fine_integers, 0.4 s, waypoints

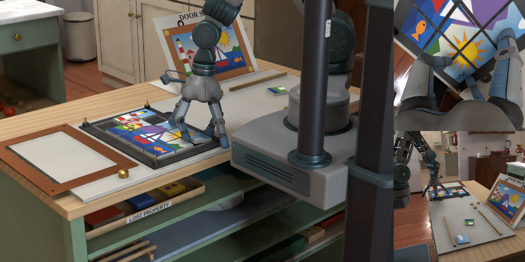R 374 101 839, 0 14 -99, -1 -99 -14, 51, tips 0 -34 157, 109 0 150, 0 35 157, -109 0 150. Base. Camera -838 1086 1493, 72 -58 -38, -64 -77 -2
37357,10063,83912,-29964,83,57,5064,0,-3432,15734,10926,0,14981,0,3533,15687,-10916,0,14979,0,0,0

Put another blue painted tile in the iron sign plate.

37357,10069,83607,-29917,61,51,5302,0,-3635,15738,10901,0,15021,0,3736,15689,-10872,0,15037,4,0,-1
